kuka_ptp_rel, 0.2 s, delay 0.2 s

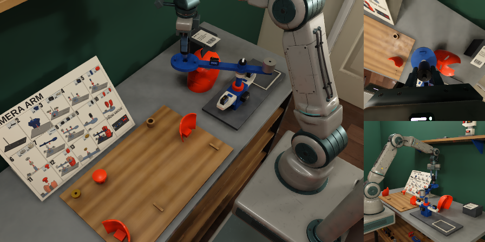R joints 11 24 4 84 -1 71 -37, 591 -75 281, 1 0 -100, 51 -86 0, 33. Torso joints 501. Base. Camera 50 613 946, 39 -49 -78, -78 -63 0

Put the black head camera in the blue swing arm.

GRIP(22.9)
